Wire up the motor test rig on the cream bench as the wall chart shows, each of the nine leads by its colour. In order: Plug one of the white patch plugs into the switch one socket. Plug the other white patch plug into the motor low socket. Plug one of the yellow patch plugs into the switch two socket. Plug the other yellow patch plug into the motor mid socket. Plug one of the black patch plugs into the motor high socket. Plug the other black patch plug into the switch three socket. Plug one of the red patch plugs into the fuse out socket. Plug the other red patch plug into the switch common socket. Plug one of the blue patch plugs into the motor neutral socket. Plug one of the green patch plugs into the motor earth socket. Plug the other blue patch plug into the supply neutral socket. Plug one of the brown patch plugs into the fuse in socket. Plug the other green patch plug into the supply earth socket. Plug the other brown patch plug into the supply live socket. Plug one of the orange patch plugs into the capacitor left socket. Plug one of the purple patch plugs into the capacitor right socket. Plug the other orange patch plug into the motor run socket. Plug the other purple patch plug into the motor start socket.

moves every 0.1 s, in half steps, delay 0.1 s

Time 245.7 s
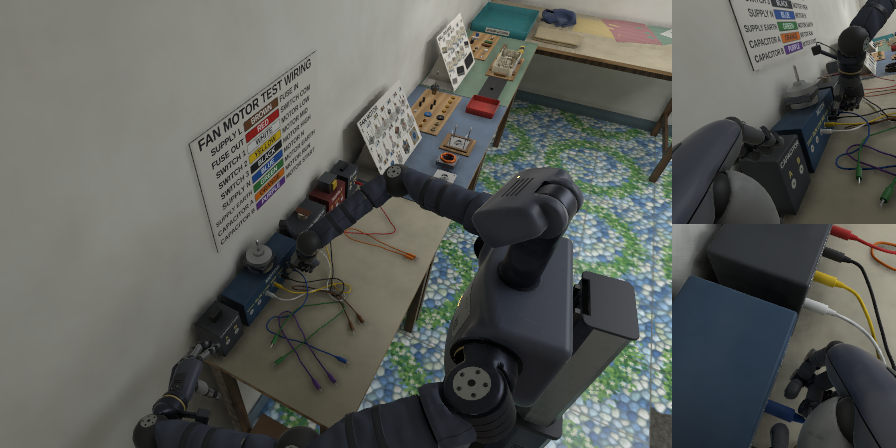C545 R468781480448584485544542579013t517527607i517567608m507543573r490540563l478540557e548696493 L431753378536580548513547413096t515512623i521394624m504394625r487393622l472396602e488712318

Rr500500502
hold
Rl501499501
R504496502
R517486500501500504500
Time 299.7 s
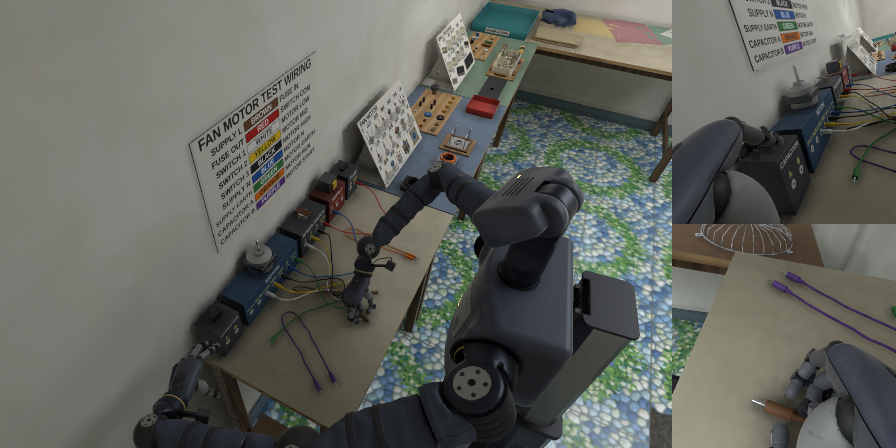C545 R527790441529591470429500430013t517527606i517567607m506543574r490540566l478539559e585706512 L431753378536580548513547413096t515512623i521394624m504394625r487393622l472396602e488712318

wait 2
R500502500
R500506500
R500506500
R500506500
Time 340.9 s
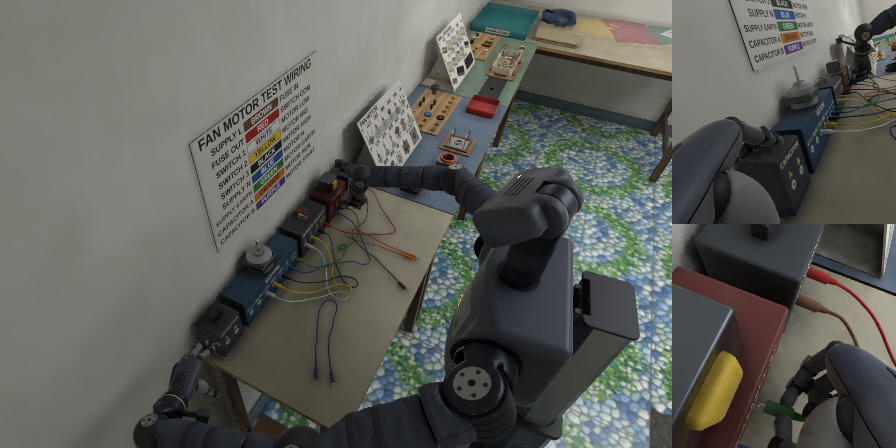C545 R511781556451586483546542579001t517535606i519556608m507545563r490543556l478542551e595710513 L431753379536580548513547413096t515512623i521394624m504394625r487393622l472396602e488712318

R497500500t503519489i504482488
R494498500t503521487i503480486
Rm500500499r499500499l500500499
R494498500
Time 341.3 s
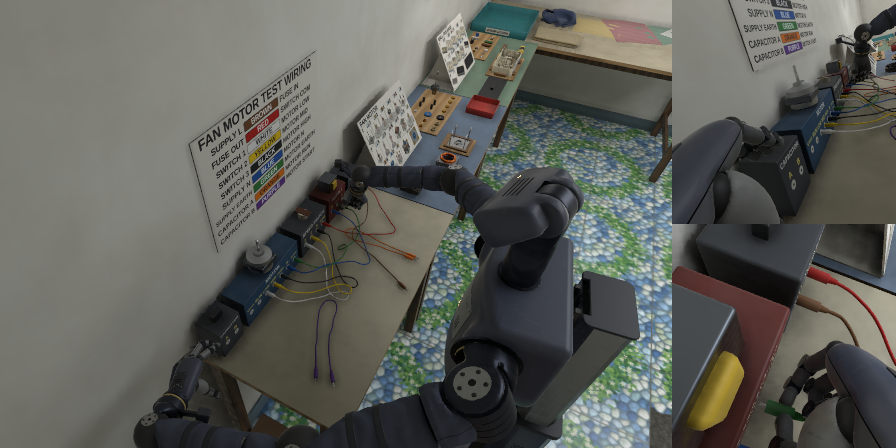C545 R511781556451586483546542579000t516536606i519556608m507545564r490543557l478542552e595710513 L431753379536580548513547413096t515512623i521394624m504394625r487393622l472396602e488712318

Rt505520487r500501499
R494498503
R493498504
R491498505
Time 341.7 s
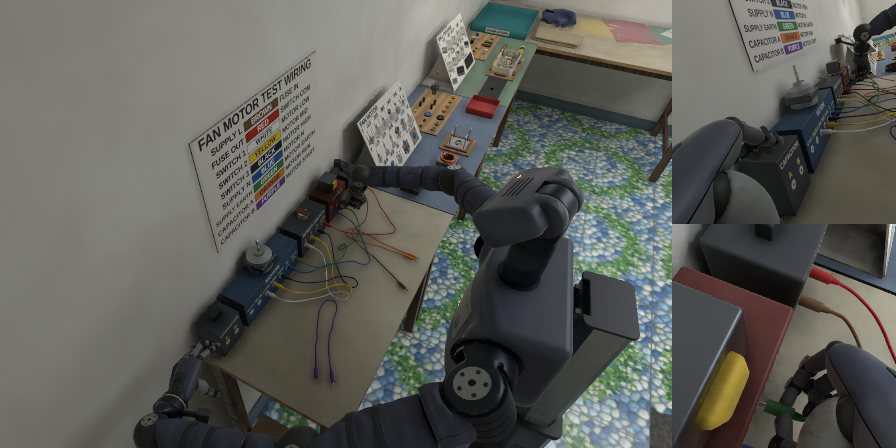C545 R511781556451586483546542579000t517536606i519555608m507545563r490543556l478542551e594710512 L431753379536580548513547413096t515512623i521394624m504394625r487393622l472396602e488712318

R490498504
R489500505
R487500507
R486498508
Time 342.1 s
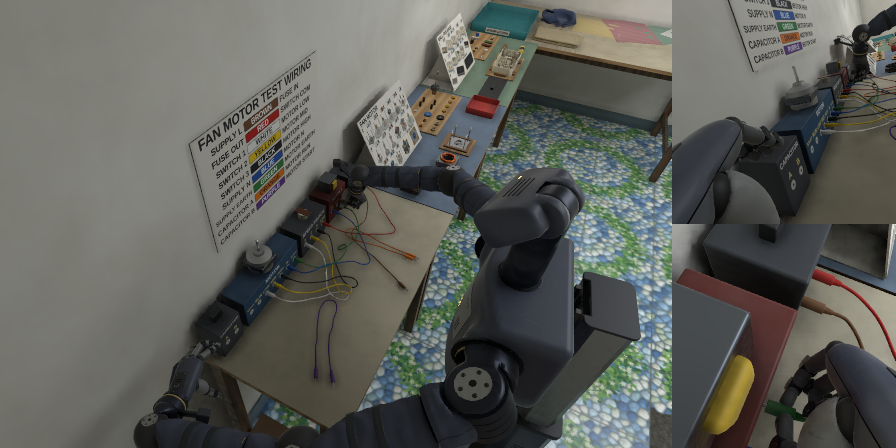C545 R510781556451586483546542579000t516536606i519555608m507545563r490543556l478542551e593711512 L431753379536580548513547413096t515512623i521394624m504394625r487393622l472396602e488712318

R483500508
R481500510
R480500508
R479500509
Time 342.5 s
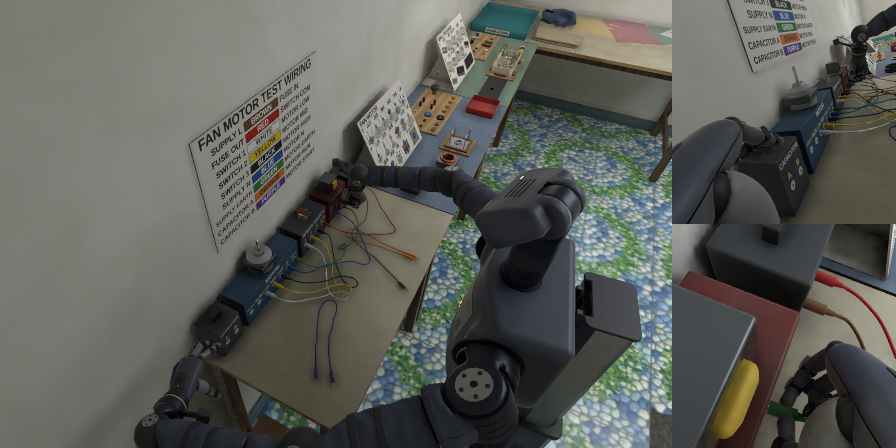C545 R509781557451586483546541578000t515536605i519555608m507545563r490543556l478542551e592711512 L431753378536580548513547413096t515512623i521394624m504394625r487393622l472396602e488712318

R480500508
R480498508
R477498511
R477498511
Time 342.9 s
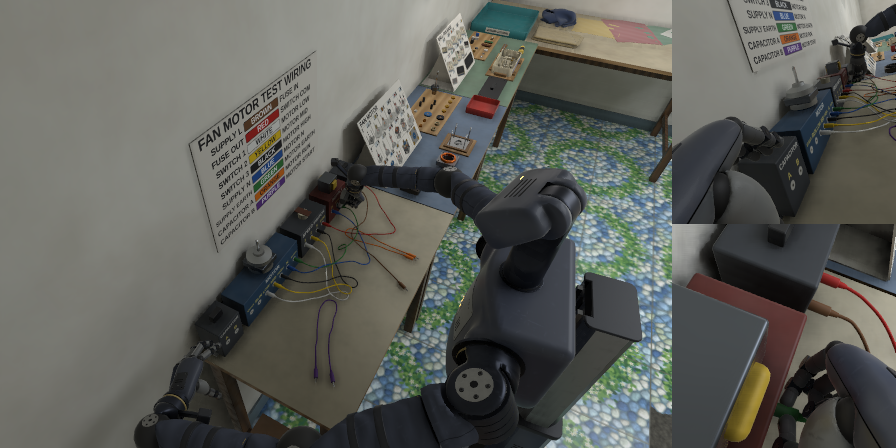C545 R508781557452586483546541578000t514536605i519555608m507545563r490543556l478542551e590711511 L432753378536580548513547413096t515512623i521394624m504394625r487393622l472396602e488712318

hold
Rt507520488
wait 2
R484500507
R487500504
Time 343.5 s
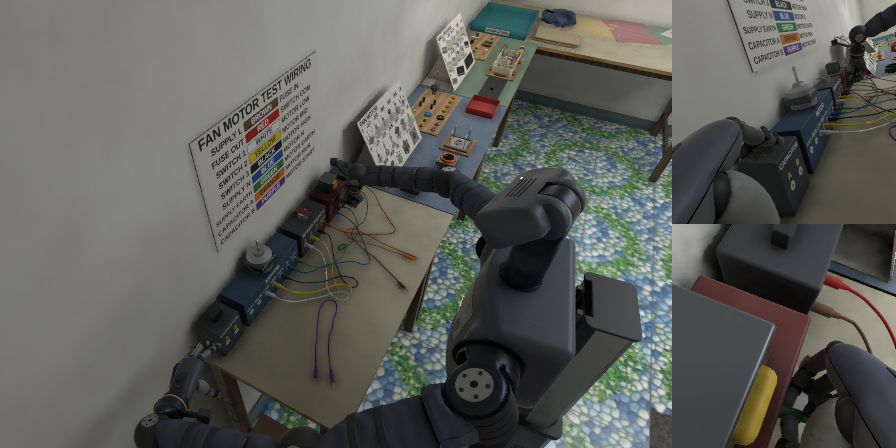C545 R508781558452586483546541578000t512536605i519556608m507545563r490543556l478542551e589711511 L431753378536580548513547413096t515512623i521394624m504394625r487393622l472396602e488712318

R491500503
R496500498
R497500497
R502500496
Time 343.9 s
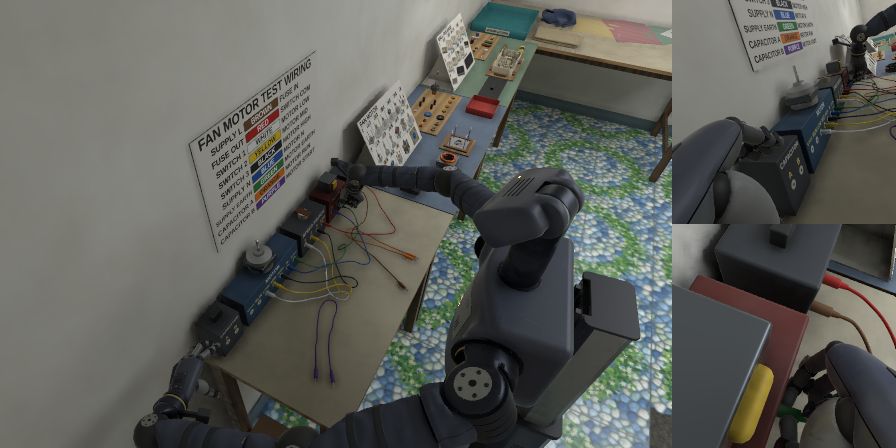C545 R508781558451586483546541578000t513536605i519556608m507545563r490543556l478542551e591711512 L431753379536580548514547413096t515512623i521394624m504394625r487393622l472396602e488712318

R503500494
R507500493 L499500501
R509500495
hold
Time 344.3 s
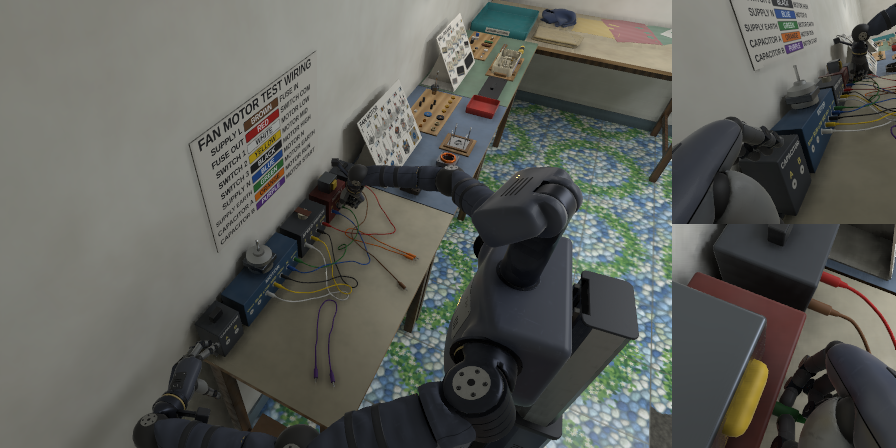C545 R508781557451585483545542579000t515536605i519556608m507545563r490543556l478542551e592711512 L430753379536580548514547413096t515512623i521394624m504394625r487393622l472396602e488712318

hold
R501498499500500500500 B500500500
hold
hold
hold
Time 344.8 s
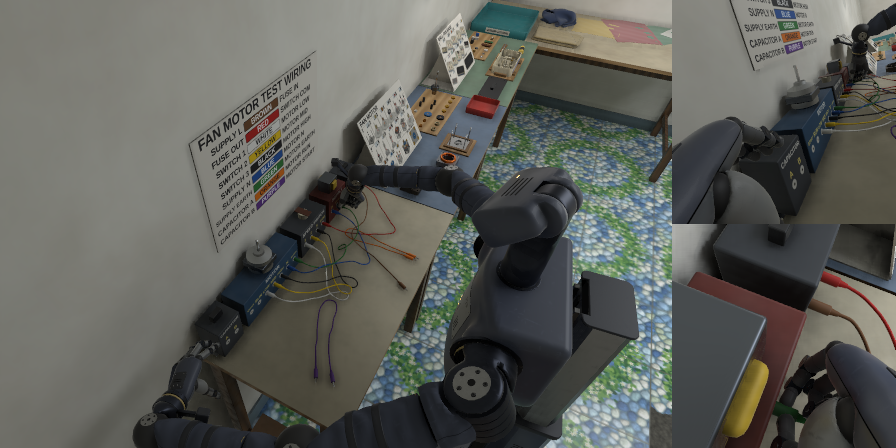C545 R508781557451585483545542579000t515536605i519556608m507545563r490543556l478542551e592711512 L431753379536580548514547413096t515512623i521394624m504394625r487393622l472396602e488712319

R501498499 L501500499
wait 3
Rt503517490i503482488
Rt501507496i501492495
Rt500499500i500501500
Rt500498500i500502500
R501500499t500496501i500502500
Rt500496500i500503499
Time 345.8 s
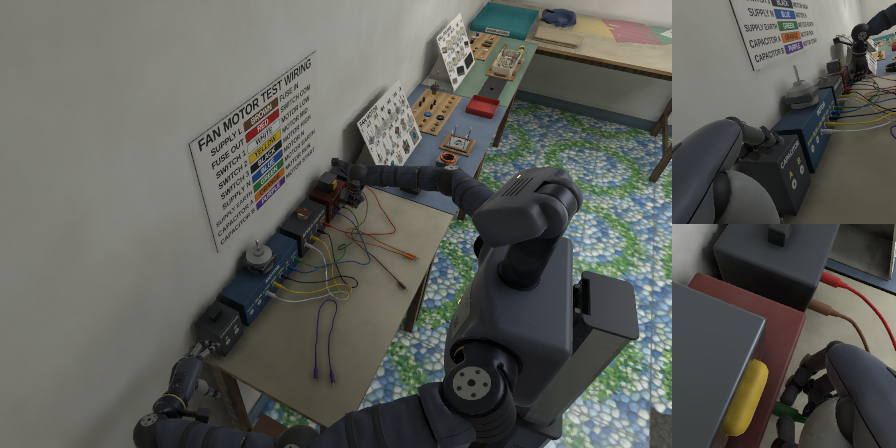C545 R508781557451585483545542579002t515534606i519558609m507545563r490543556l478542551e592711512 L431753379536580548514547413096t515512623i521394624m504394625r487393622l472396602e488712318

Rt501493501i499507499m500499504r500498503l501499503
Rt502497500m500498507r500499503
Ri499504500m500498507r500498506l501498506
Rt502501500m500500506l500499504
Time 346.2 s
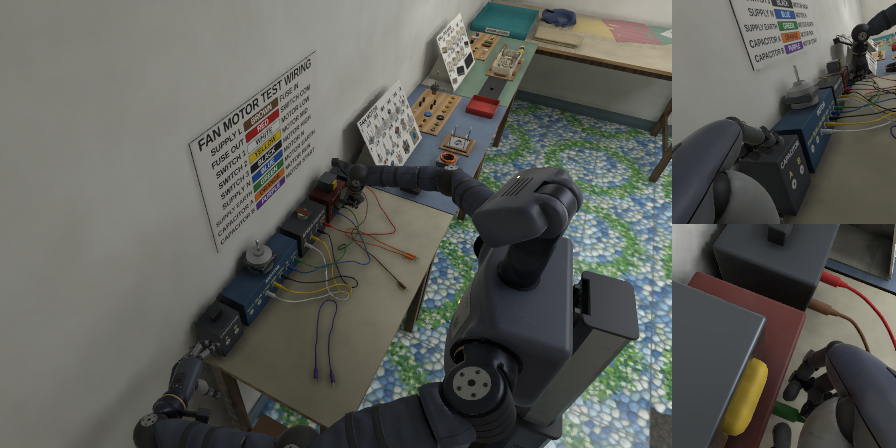C545 R508781557451585483545542579010t516528606i518565608m507543568r490542559l478540554e592711512 L431753379536580548514547413096t515512623i521394624m504394625r487393622l472396602e488712318

Rm499501504l500500503
Rm499501503r500500502l500500502
Ri500499500r500500502
Rm500500501r500500502
Rr500500502l500500501
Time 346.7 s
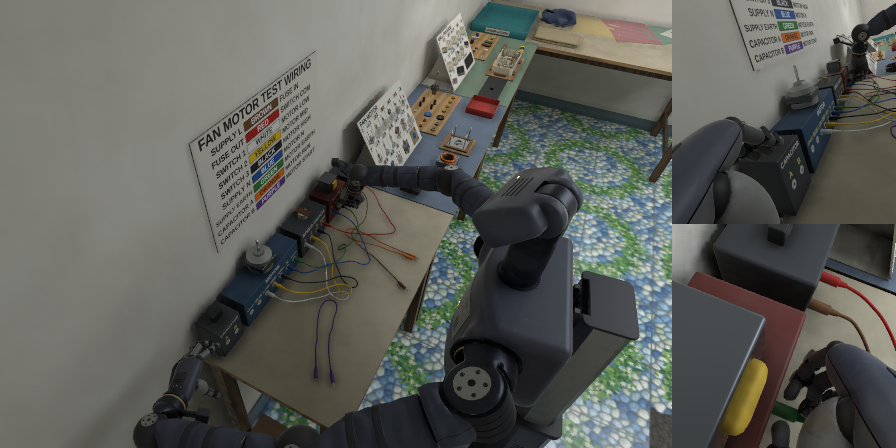C545 R508781557451585483545542579010t517529606i518565608m506543573r490541564l478539558e592711512 L431753379536580548514547413096t515512623i521394624m504394625r487393622l472396602e488712318

hold
hold
R516486502504500507500t500498500i500502500r500499501
R532470502508502514500
R552458494507504510500
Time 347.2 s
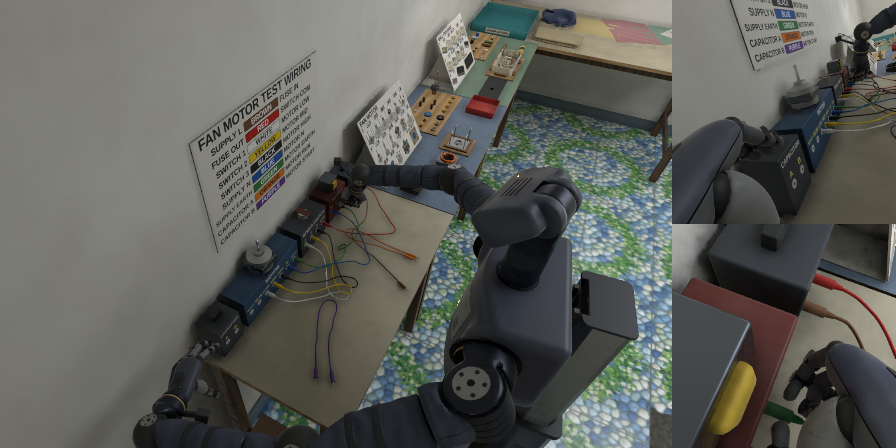C545 R510779557448584485544542579011t517528606i518565608m506543574r490540566l478539559e595710513 L430753379536580548514547413096t515512623i521394624m504394625r487393622l472396602e488712318

R561456483503508503500
R552466473504518499500
R537480467506528494500
R526490467507532493500
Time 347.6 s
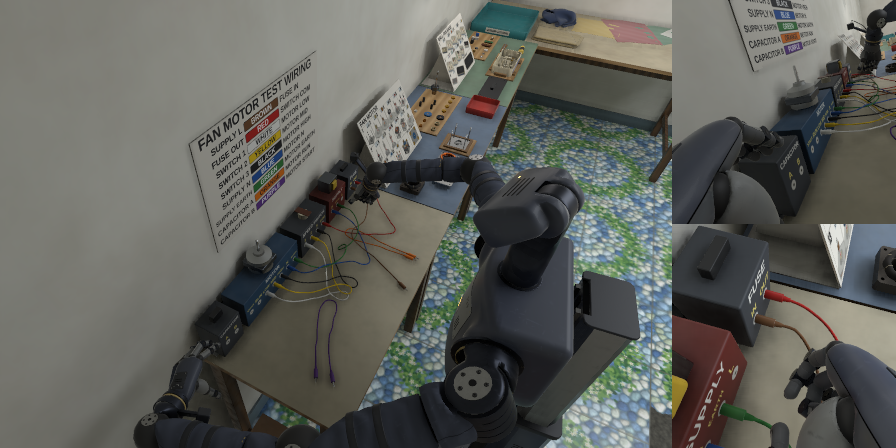C545 R522771554445583495552539576012t517527606i518567608m506543574r490540566l478539559e610703515 L431753379536580548514547413096t515512623i521394624m504394625r487393622l472396602e488712318

R520494472507532493500
R516496473506532492500
R512494472506532492500
R509494472506532492500
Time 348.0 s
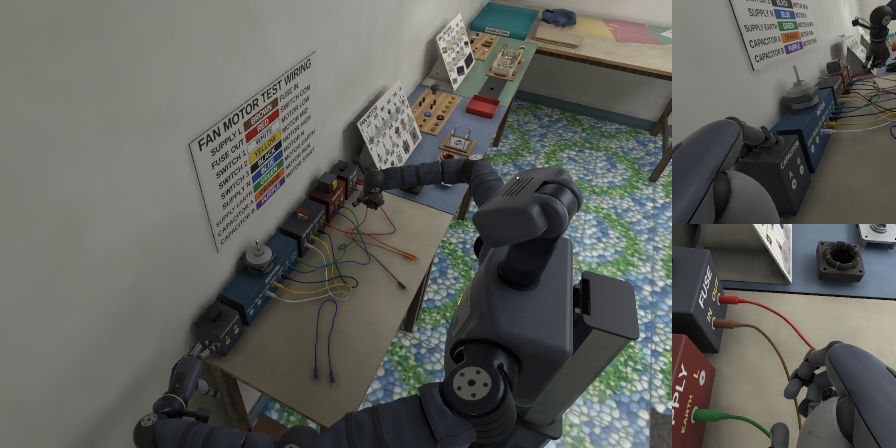C545 R527769548450586512571532563012t517527606i518567608m506543574r490540566l478539559e610703515 L431753379536580548514547413096t515512623i521394624m504394625r487393622l472396602e488712318

R509496472506532492500
R508496473506532492500
R508496473504532490500
R508498473503532492500
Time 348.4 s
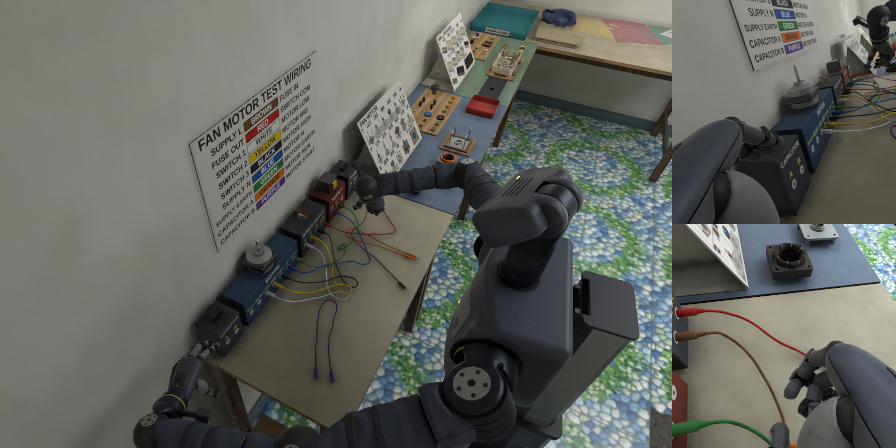C545 R529768543461588527586525545012t517527606i518567608m506543574r490540566l478539559e604706515 L431753379536580548514547413096t515512623i521394624m504394625r487393622l472396602e488712318

R509498475503534492500
R509498475502534493500
R509498475502532493500e470506495
R512498472502532493500e472498497
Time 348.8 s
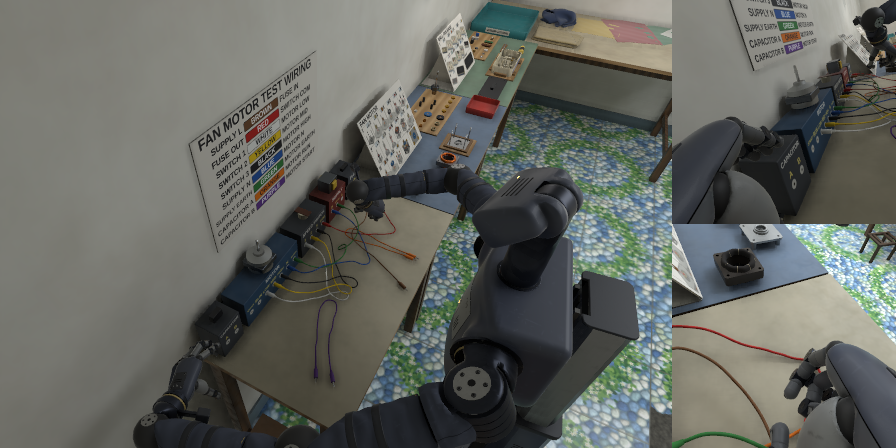C545 R532768537474589537596519522012t517527606i518567608m506543574r490540566l478539559e597710513 L431753379536580548514547413096t515512623i521394624m504394625r487393622l472396602e488712318

R513500471500534494500e473494498
R513500473500534494500e476494498
R512500475500534494500e477494500
R512502472499534496500e476486501
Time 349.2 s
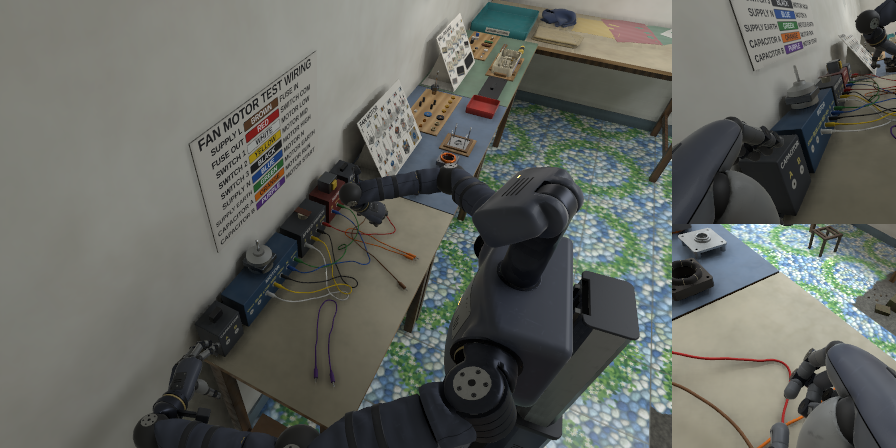C545 R535768531488590543599514497012t517527606i518567608m506543574r490540566l478539559e592709512 L431753379536580548514547413096t515512623i521394624m504394625r487393622l472396602e488712319

R510502473499534496500e477478502
R512500475497532494500e479480501
R510502473497532494500e480486500
R510502473499534496500e482490498
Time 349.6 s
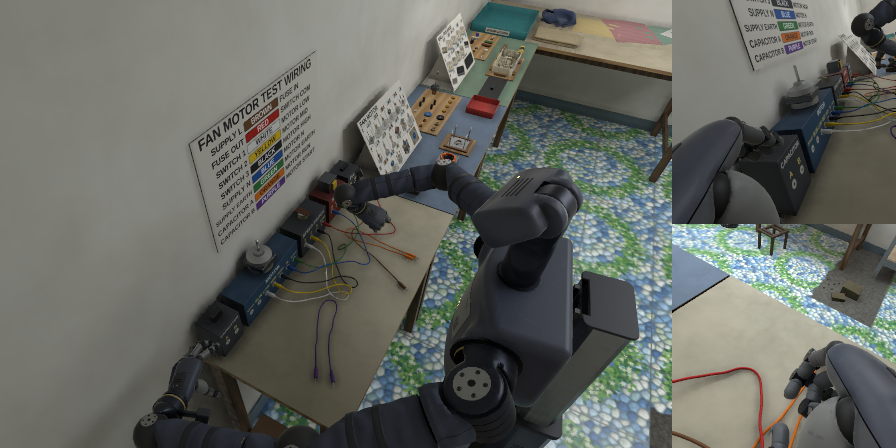C545 R538768526502590543596511472012t517527606i518567608m506543574r490540566l478539559e587705513 L431753379536580548514547413096t515512623i521394624m504394625r487393622l472396602e488712318

R509504475499534496500e486494497
R509504475497534497500e490496498
R510504473497532497500e493498498
R510502473496532496500e496496501
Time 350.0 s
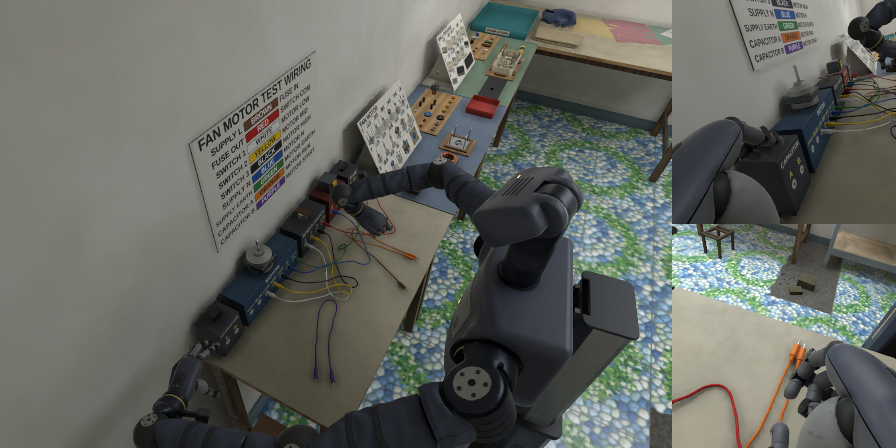C545 R541769520516590540585508449012t517527606i518567608m506543574r490540566l478539559e584704512 L431753379536580548514547413096t515512623i521394624m504394625r487393622l472396602e488712319

R512504475496534496500e497492503
R510502476497534497500e500490503
R509502475499534499500e503488503
R509504475497534497500e503488503
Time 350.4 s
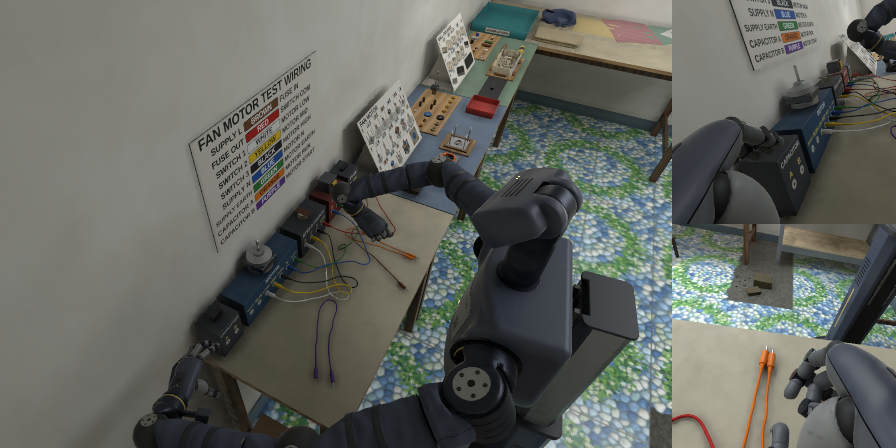C545 R543769514528590533570504429012t517527606i518567608m506543574r490540566l478539559e583702513 L431753379536580548514547413096t515512623i521394624m504394625r487393622l472396602e488712318

R509504475496534498500e506490503
R508504476497534500500e513494505
R510506476499534499500
R510504476497532500500
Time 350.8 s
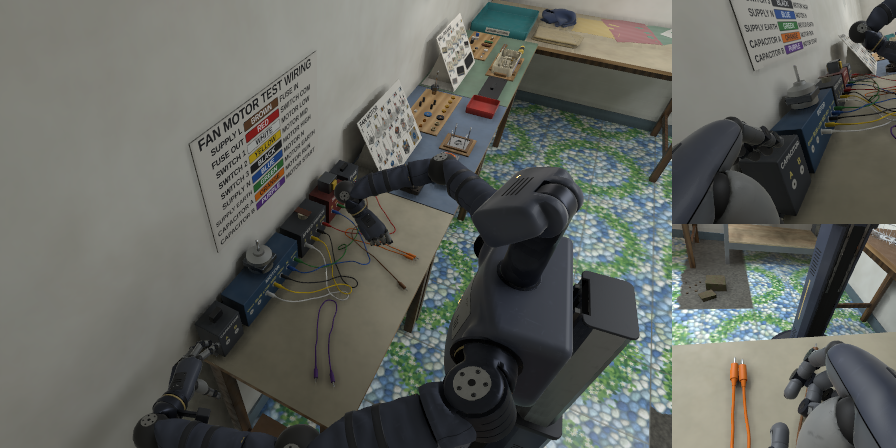C545 R546771508536590523549502413012t517527606i518567608m506543574r490540566l478539559e584700513 L431753379536580548514547413096t515512623i521394624m504394625r487393622l472396602e488712319

R510504476497532500500
R509504478497534500500
R509504478497534500500
R510504476497534500500
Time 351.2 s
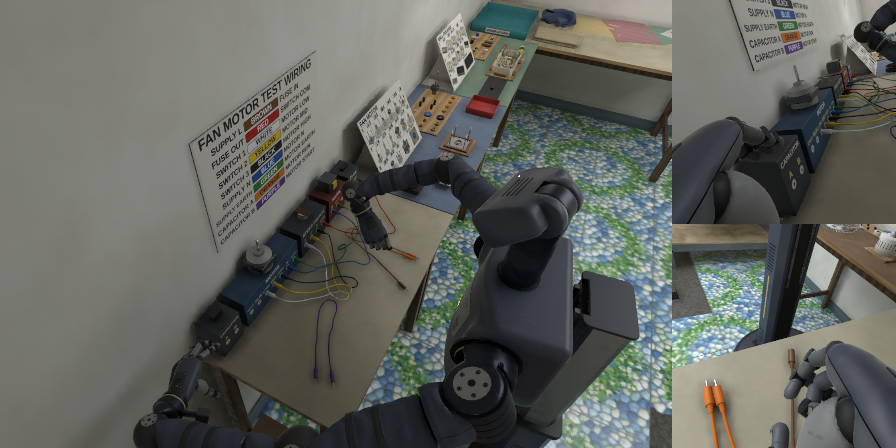C545 R548772502541591511526501403012t517527606i518567608m506543574r490540566l478539559e589701514 L431753379536580548514547413096t515512623i521394624m504394625r487393622l472396602e488712318

R512504475499534499500
R512506475500534500500
R510508473500534500500
R509508475500534500500
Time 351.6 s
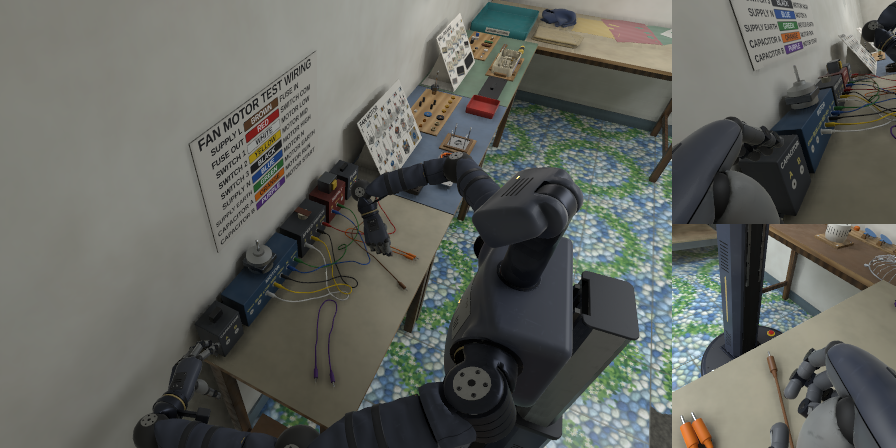C545 R550773496543590500500500400012t517527606i518567608m506543574r490540566l478539559e597701516 L431753379536580548514547413096t515512623i521394624m504394625r487393622l472396602e488712318

R509508478499534501500
R510510476499534501500
R510510476500534500500
R513512476500534500500
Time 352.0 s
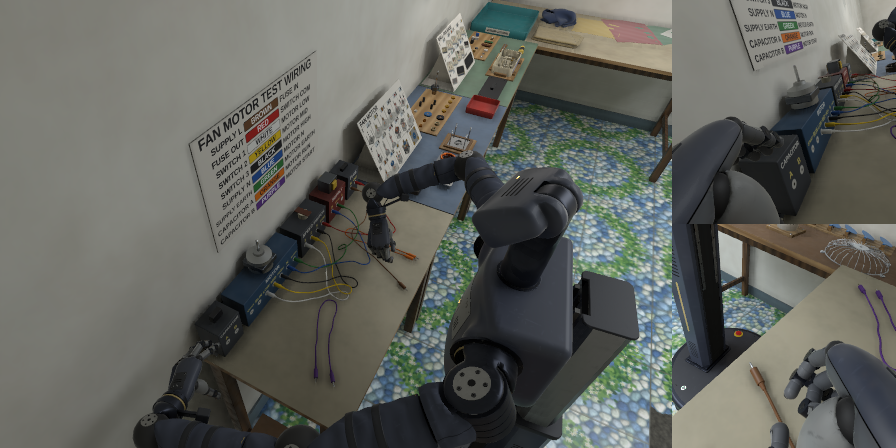C545 R552775490541590489474500403012t517527606i518567608m506543574r490540566l478539559e605700516 L431753379536580548514547413096t515512623i521394624m504394625r487393622l472396602e488712318

R513512476500534500500
R510514476500534500500
R509514475499534501500
R510516476500534503500
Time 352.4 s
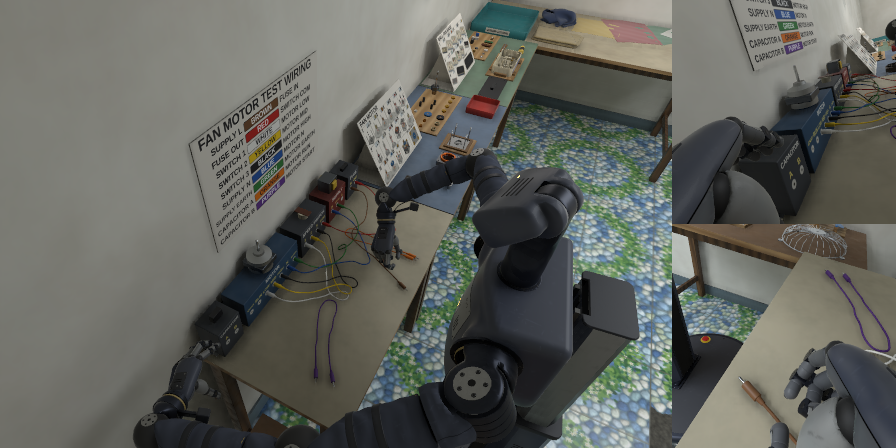C545 R554778485538590479450500413012t517527606i518567608m506543574r490540566l478539559e613698516 L431753379536580548514547413096t515512623i521394624m504394625r487393622l472396602e488712318

R509518478501534501500
R510518476500534500500
R512518478500532500500
R509516480500530500500
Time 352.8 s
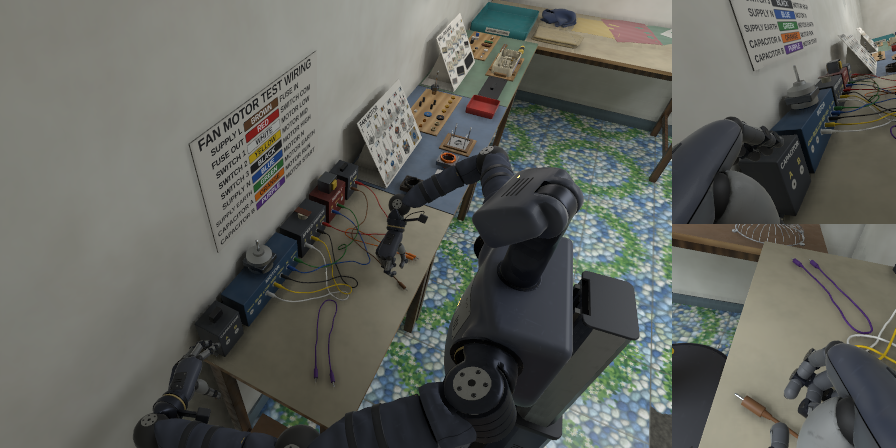C545 R556782479531590470430500429012t517527606i518567608m506543574r490540566l478539559e620695516 L431753379536580548514547413096t515512623i521394624m504394625r487393622l472396602e488712318

R507512485500524500500
R506508492500514500500
hold
hold
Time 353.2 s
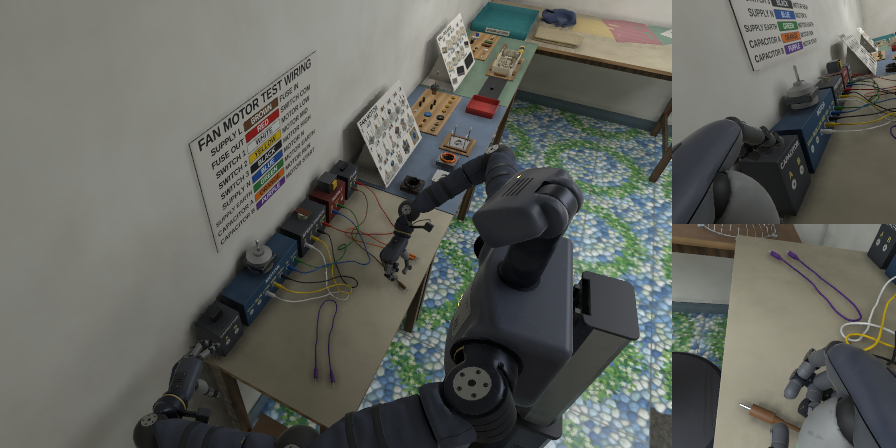C545 R558784477526590466420501440012t517527606i518567608m506543574r490540566l478539559e624693515 L431753379536580548514547413096t515512623i521394624m504394625r487393622l472396602e488712318

hold
R502502496500504500500
R502504493500508500500
R503502494
R501500499
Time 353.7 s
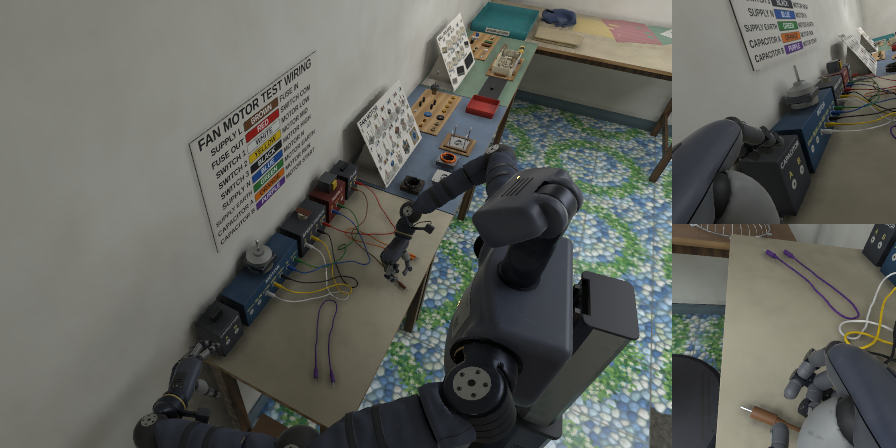C545 R558785476525590465418501443012t517527606i518567608m506543574r490540566l478539559e625693515 L431753379536580548514547413096t515512623i521394624m504394625r487393622l472396602e488712318

hold
hold
R501506499
R503514494
R504518493500500503500
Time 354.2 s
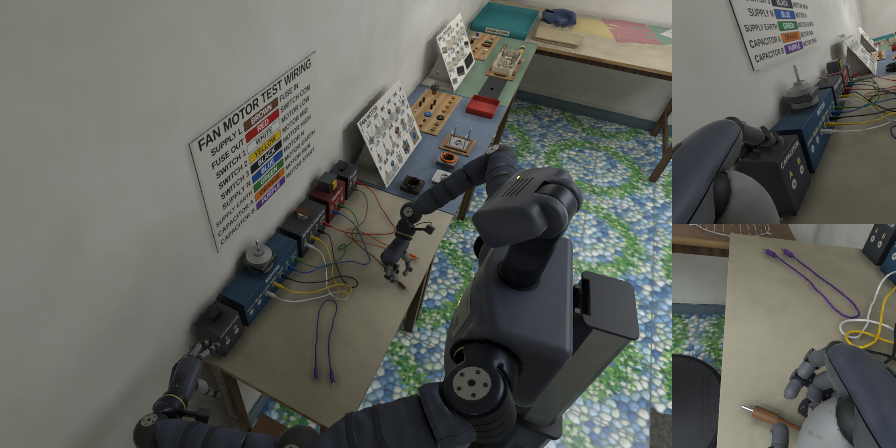C545 R558786475525590465418500443012t517527606i518567608m506543574r490540566l478539559e625693515 L431753379536580548514547413096t515512623i521394624m504394625r487393622l472396602e488712318

R504518493
R504516493
R504514493
R503510494
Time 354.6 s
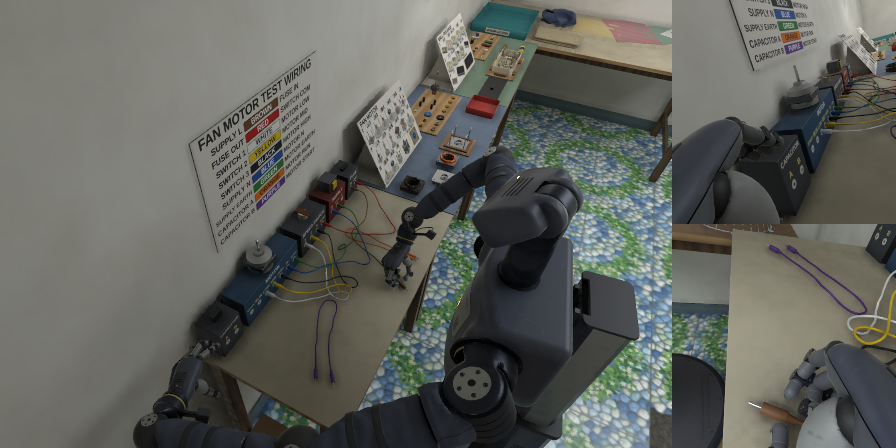C545 R559789474524591465418499443012t517527606i518567608m506543574r490540566l478539559e624695515 L431753379536580548514547413096t515512623i521394624m504394625r487393622l472396602e488712318

R501504499
hold
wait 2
R500502500
R500504500
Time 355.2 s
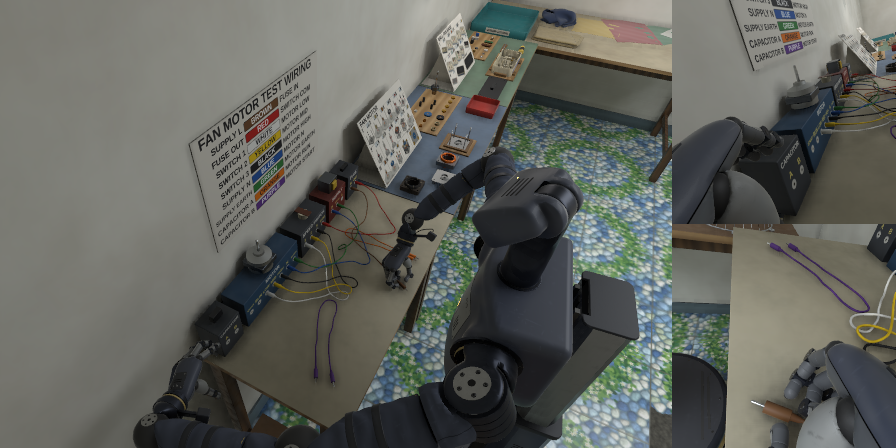C545 R559790474524591465418499443012t517527606i518567608m506543574r490540566l478539559e624695515 L431753379536580548514547413096t515512623i521394624m504394625r487393622l472396602e488712318

R500506500
hold
R501504499
R501506499
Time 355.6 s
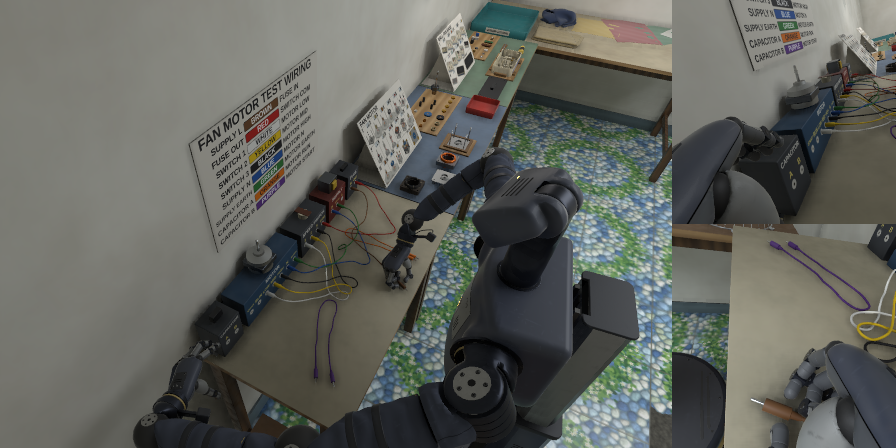C545 R559791474524591465418499443012t517527606i518567608m506543574r490540566l478539559e623696515 L431753379536580548514547413096t515512623i521394624m504394625r487393622l472396602e488712318

R499506499
R499506499
R500500500
hold
hold
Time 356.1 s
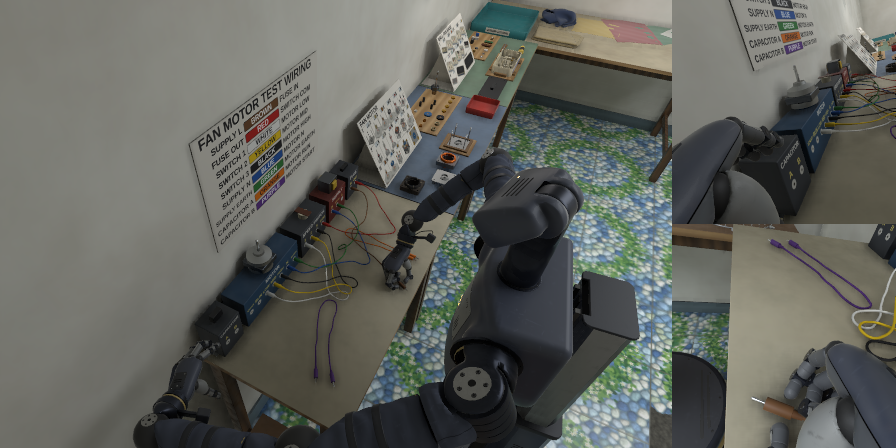C545 R559792474524591465418500443012t517527606i518566608m506543574r490540566l478539559e623696515 L431753379536580548514547413096t515512623i521394624m504394625r487393622l472396602e488712318

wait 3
Rt500502501i500498500
Rt500505500i500495500
Ri500495500
R500502500i501495500
Rt500502500i501495500
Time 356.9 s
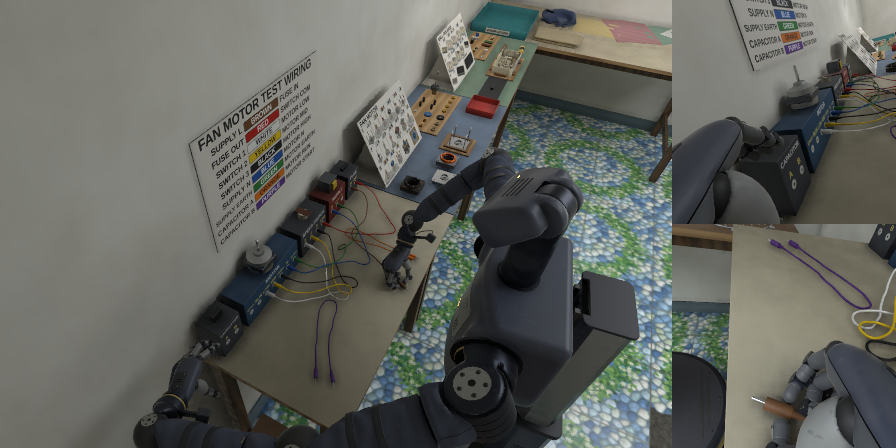C545 R559792474524591465418499443006t518531606i518562608m506543574r490540566l478539559e623696515 L431753379536580548514547413096t515512623i521394624m504394625r487393622l472396602e488712318

Ri501495500
Rt500502500i500495500
R501502499t500503500i500495500
Rt500499500i500499499
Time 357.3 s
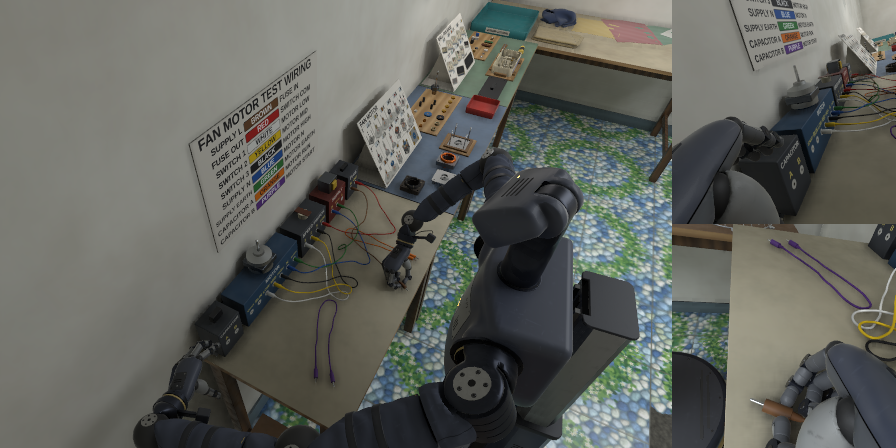C545 R559792474524591465418499443002t518533606i519557608m506543574r490540566l478539559e623696515 L431753379536580548514547413096t515512623i521394624m504394625r487393622l472396602e488712318

Rt500502499i500497498m500500499r500501498l501500499
Rt500503498m500500497r500500497l501500497
Ri501496498r500500497
Rt500503499m500500497r500500497
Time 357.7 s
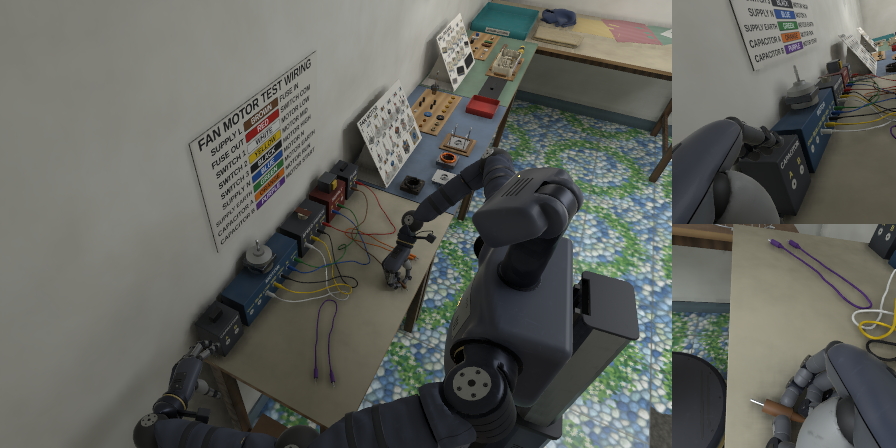C545 R559792473524591465418499443001t518534606i519556608m506543572r490540564l479540557e623696515 L431753379536580548514547413096t515512623i521394624m504394625r487393622l472396602e488712318

Rt500503499m500500497r500500497l500500498
Rm500500497r500500497l500500498
Rm500500497r500500497l500500498
Rm500500497l500501498
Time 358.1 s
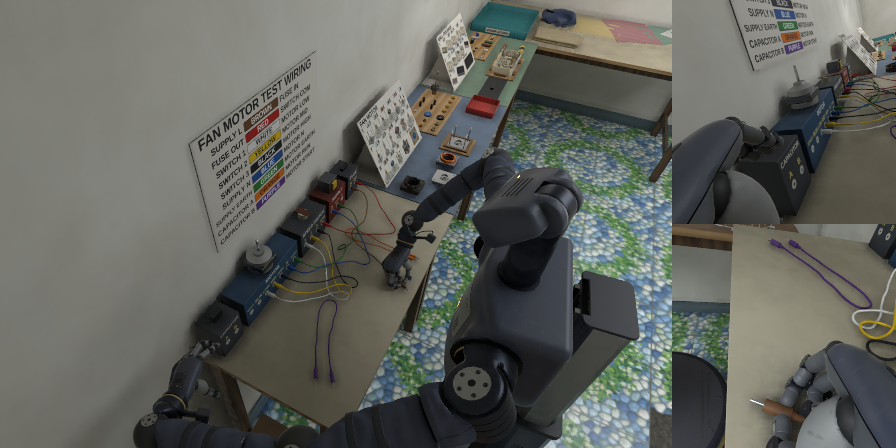C545 R559792473524591465418499443001t518534606i519556608m506543568r490540560l479540554e623696515 L431753379536580548514547413096t515512623i521394624m504394625r487393622l472396602e488712318

Rr500501498
Rt500504498i500495498m500501498l500501498
Rm500501498r500501498
R500496500t500505498i501494498m500501498l500501499
R500488500m500501498r499501498l500501499
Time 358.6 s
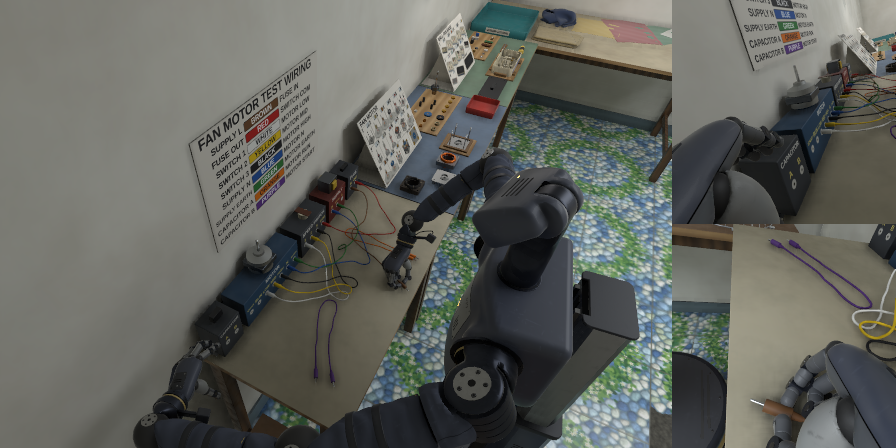C545 R559792473524591465418499443001t518535606i519556608m506544564r491541558l478541552e623696515 L431753379536580548514547413096t515512623i521394624m504394625r487393622l472396602e488712318

R500482500t500503499i501495498
R500482500t500502499i500497498m500500501r499501500
R500488500m500499502r500501502l501499502
Rm500499503r500500503
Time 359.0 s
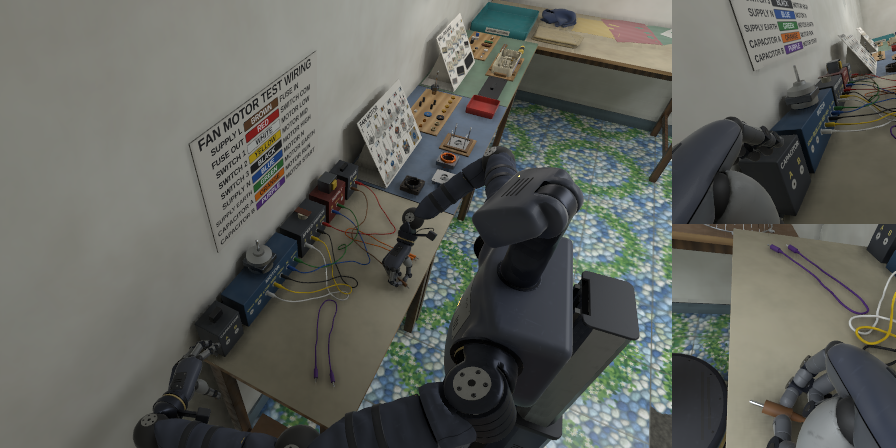C545 R559789473524591465418500443001t517534606i518556608m506545564r490542557l478542551e624695515 L431753379536580548514547413096t515512623i521394624m504394625r487393622l472396602e488712318

Rm500499503l501499502
hold
R500498500
R498494504500494500500
R497488511500488500500
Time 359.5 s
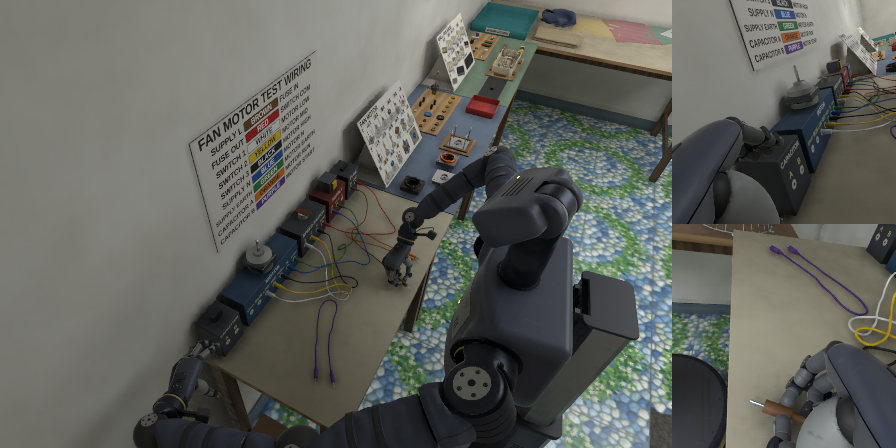C545 R559789473524591465418499443001t517534606i518556608m506543567r490542559l479541554e625694515 L431753379536580548514547413096t515512623i521394624m504394625r487393622l472396602e488712318

R495482518500478500500
R495476524500470500500
R494474528500466500500
R494474528501466499500
